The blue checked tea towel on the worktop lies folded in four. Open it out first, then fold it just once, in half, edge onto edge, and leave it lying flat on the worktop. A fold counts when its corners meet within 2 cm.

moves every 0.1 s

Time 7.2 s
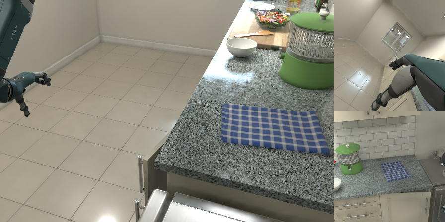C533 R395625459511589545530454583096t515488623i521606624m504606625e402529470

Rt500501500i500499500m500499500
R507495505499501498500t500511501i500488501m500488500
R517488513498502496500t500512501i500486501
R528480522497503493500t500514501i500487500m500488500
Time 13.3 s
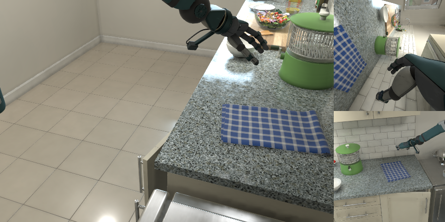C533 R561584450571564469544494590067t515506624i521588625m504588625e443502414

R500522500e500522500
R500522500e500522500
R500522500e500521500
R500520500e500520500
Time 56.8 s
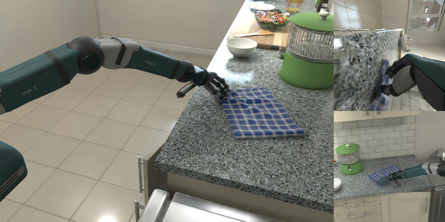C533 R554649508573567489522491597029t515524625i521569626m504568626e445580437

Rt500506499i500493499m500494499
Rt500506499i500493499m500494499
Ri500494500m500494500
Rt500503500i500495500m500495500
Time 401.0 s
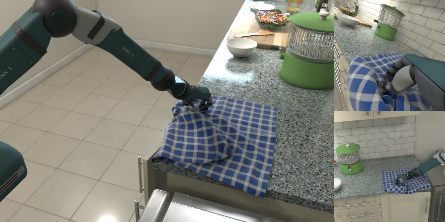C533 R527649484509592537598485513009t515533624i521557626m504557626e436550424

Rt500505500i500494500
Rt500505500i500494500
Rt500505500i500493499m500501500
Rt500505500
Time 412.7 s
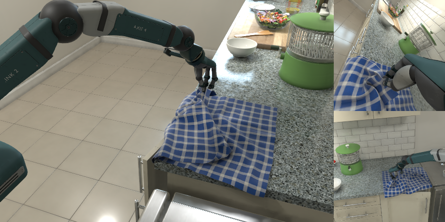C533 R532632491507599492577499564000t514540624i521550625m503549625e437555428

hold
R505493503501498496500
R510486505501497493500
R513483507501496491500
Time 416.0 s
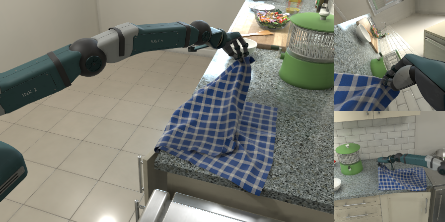C533 R565610508558581506553457573000t514540624i521550626m502549625e447581434

Rm503487492
hold
hold
hold
hold
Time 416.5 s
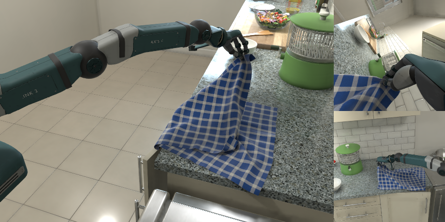C533 R565609509559580507552456573000t515540624i521550626m504549625e447581434

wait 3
R501511499500500501500
R501521497499501502500
R502527496
R502525496499501502500
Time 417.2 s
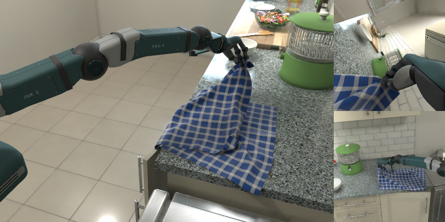C533 R566616508558581506553457573000t515541624i521550626m504549625e448583434

R501525495499501503500
R500526495498501504500
R498524495498501505500
R495522496498501506500
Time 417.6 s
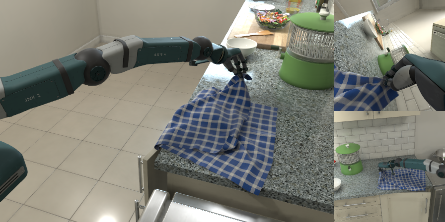C533 R566626506553585503556462573000t515541624i521550626m504549625e449587434

R493520497498501506500
R492520498497500507500
R492518498497500507500
R492516499497501507500
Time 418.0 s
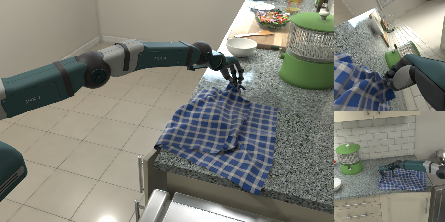C533 R562635505545589500560470574000t515541624i521550626m504549625e449589434

R492514498498501507500
R492513498498501506500
R495508499499500504500
hold
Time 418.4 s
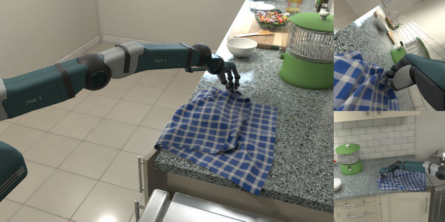C533 R559640504538592497563477574000t515541624i521551626m504549625e449591435

hold
R500500500500500500500
hold
hold
R503500502501500497500
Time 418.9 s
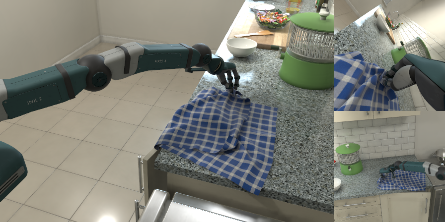C533 R559640504538592497563477574000t515541624i521551626m504549625e449591435

R505500504502499494500
R507500506503499493500
R507499507503499493500
R508499508503499493500
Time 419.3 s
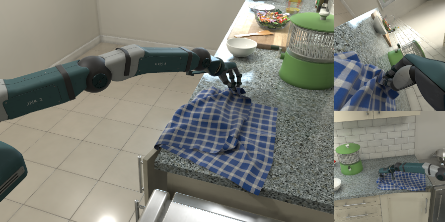C533 R562640507547588501559468574000t515541624i521551626m504549625e449592435

R507501508503499493500
R506502507503499493500
R505505506503499493500
R504507506503499493500
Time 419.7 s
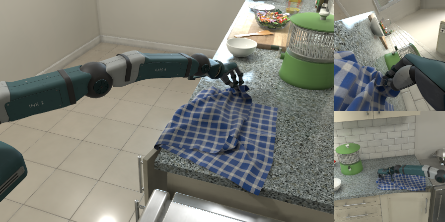C533 R565641510555583505555459573000t515541624i521551626m504549625e449597436

R503510507503499494500
R502511508503499494500
R502511507502499495500
R501508504501499497500
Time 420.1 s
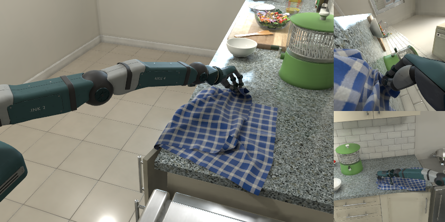C533 R566645512561579509550453573000t515541624i521551626m504549625e449604436

hold
hold
hold
hold
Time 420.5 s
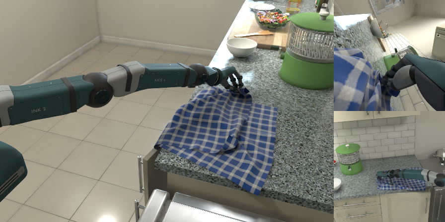C533 R566645513561579509550453573000t515541624i521551626m504549625e449605437

hold
R500499500
R501498500t504528485i498481490m501494495
Rt502504497i500505500m500509499
Rt500483501i500514499m500520501
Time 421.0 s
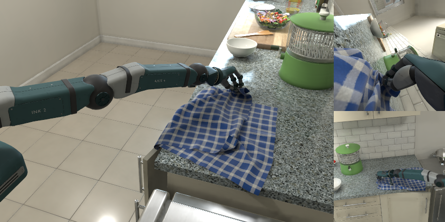C533 R567645513561579509550453573000t515541623i521553626m504552624e449607436

Rt501479501i500521500m500517500
Rt500478502i500520499m500516501
Rt500491500i500510500m500507500
Rt500498500i500502500
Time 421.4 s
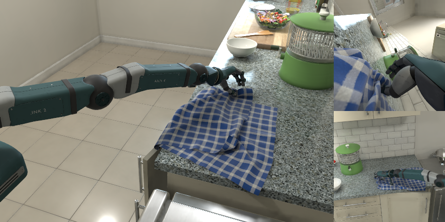C533 R567645513561579509550453573038t515520624i521574625m504572625e449607436

hold
hold
hold
R501491500500500499500
R501482501
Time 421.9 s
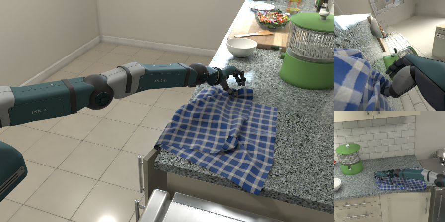C533 R567644513561578509550453573037t515521624i521573625m504573625e449606436

R501475501501500499500
R499476500
R495473498500500502500
R489471494500501505500
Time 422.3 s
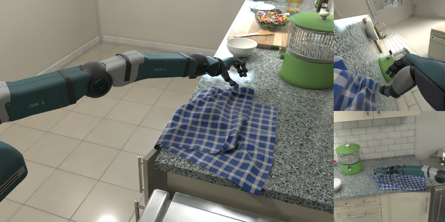C533 R566634513561578509550452572037t515521624i521573625m504573625e449595436

R478472487499502509500
R467477480498502513500
R459481477497503516500
R456484477497503517500
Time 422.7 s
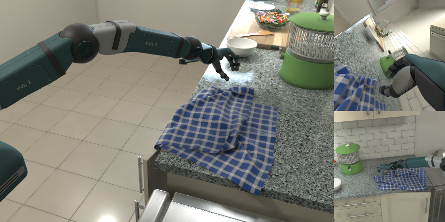C533 R554624506549587506559462571037t515521624i521573625m504573625e442567432

R457485476496504517500
R459485475496504517500
R460484476496504516500
R460485477497505516500
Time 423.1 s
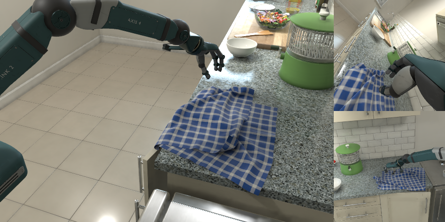C533 R536618496529596500569479569037t515521624i521573625m504573625e433549426

R458487478497505515500
R458490479498505513500
R458492478499505510500
R458494475500505507500
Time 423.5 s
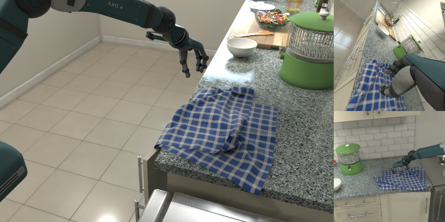C533 R519614487513599497576492565037t515521624i521573625m504573625e423537420

R458496472502505505500
R458498471502505504500
R458500473503505504500
R458500475503505504500
